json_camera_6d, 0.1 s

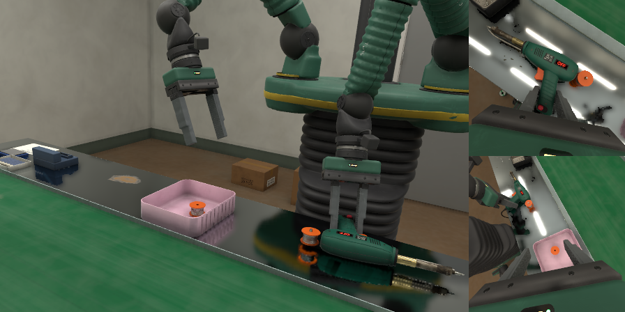R -60 -44 789, 27 96 -1, -66 18 -73, 80. L 230 150 765, -10 99 -10, -99 -9 12, 38. Camera 373, 5 -95 -29
{"right": {"position": [-0.060, -0.044, 0.789], "rotation": [0.698, -0.200, -0.687, -0.663, 0.181, -0.726], "gripper": 0.080}, "left": {"position": [0.230, 0.150, 0.765], "rotation": [-0.108, -0.113, -0.988, -0.989, -0.093, 0.118], "gripper": 0.038}}

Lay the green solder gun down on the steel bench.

{"right": {"position": [-0.070, -0.047, 0.794], "rotation": [0.693, -0.187, -0.696, -0.673, 0.178, -0.718], "gripper": 0.080}, "left": {"position": [0.230, 0.149, 0.765], "rotation": [-0.107, -0.114, -0.988, -0.989, -0.094, 0.118], "gripper": 0.029}}
